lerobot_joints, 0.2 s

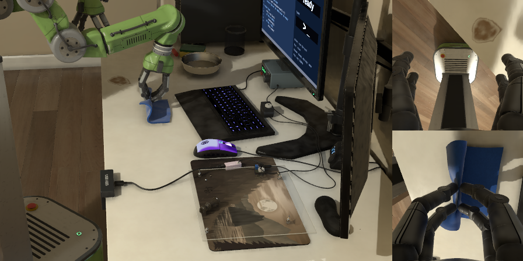R joints 31 -18 32 88 119 154 131, 321 -324 797, -17 17 -97, 67 -70 -24, 1, tips 18 -6 148, 18 11 147, -18 8 147, -18 -10 148. L joints -34 -15 49 82 114 155 -122, 389 -10 893, 0 0 -100, 0 -100 0, 126, tips 18 74 147, 18 -74 147, -18 -74 147, -18 74 147. Torso joints 743. Camera -916 -1382 1605, 71 50 -50, 59 -81 2
{"right_j1.pos": 30.9, "right_j2.pos": -18.0, "right_j3.pos": 31.6, "right_j4.pos": 88.3, "right_j5.pos": 118.6, "right_j6.pos": 154.1, "right_j7.pos": 131.4, "right_grip.pos": 1, "right_thumb_x.pos": 18.4, "right_thumb_y.pos": -6.2, "right_thumb_z.pos": 148.0, "right_index_x.pos": 18.4, "right_index_y.pos": 11.1, "right_index_z.pos": 147.1, "right_middle_x.pos": -18.4, "right_middle_y.pos": 8.3, "right_middle_z.pos": 146.6, "right_ring_x.pos": -18.4, "right_ring_y.pos": -9.7, "right_ring_z.pos": 147.7, "left_j1.pos": -34.0, "left_j2.pos": -14.9, "left_j3.pos": 48.7, "left_j4.pos": 81.5, "left_j5.pos": 114.2, "left_j6.pos": 154.7, "left_j7.pos": -121.8, "left_grip.pos": 100, "left_thumb_x.pos": 18.4, "left_thumb_y.pos": 74.0, "left_thumb_z.pos": 146.6, "left_index_x.pos": 18.4, "left_index_y.pos": -74.1, "left_index_z.pos": 146.5, "left_middle_x.pos": -18.4, "left_middle_y.pos": -74.1, "left_middle_z.pos": 146.5, "left_ring_x.pos": -18.4, "left_ring_y.pos": 74.1, "left_ring_z.pos": 146.5, "t1.pos": 743.1}

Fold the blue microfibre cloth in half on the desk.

{"right_j1.pos": 32.0, "right_j2.pos": -13.9, "right_j3.pos": 32.4, "right_j4.pos": 81.0, "right_j5.pos": 117.0, "right_j6.pos": 156.8, "right_j7.pos": 128.1, "right_grip.pos": 0, "right_thumb_x.pos": 18.4, "right_thumb_y.pos": 5.5, "right_thumb_z.pos": 142.6, "right_index_x.pos": 18.4, "right_index_y.pos": -4.0, "right_index_z.pos": 141.0, "right_middle_x.pos": -18.4, "right_middle_y.pos": -4.9, "right_middle_z.pos": 140.9, "right_ring_x.pos": -18.4, "right_ring_y.pos": 5.6, "right_ring_z.pos": 141.1, "left_j1.pos": -34.0, "left_j2.pos": -15.0, "left_j3.pos": 48.7, "left_j4.pos": 81.6, "left_j5.pos": 114.1, "left_j6.pos": 154.7, "left_j7.pos": -121.8, "left_grip.pos": 100, "left_thumb_x.pos": 18.4, "left_thumb_y.pos": 74.0, "left_thumb_z.pos": 146.6, "left_index_x.pos": 18.4, "left_index_y.pos": -74.1, "left_index_z.pos": 146.5, "left_middle_x.pos": -18.4, "left_middle_y.pos": -74.1, "left_middle_z.pos": 146.5, "left_ring_x.pos": -18.4, "left_ring_y.pos": 74.1, "left_ring_z.pos": 146.5, "t1.pos": 743.1}
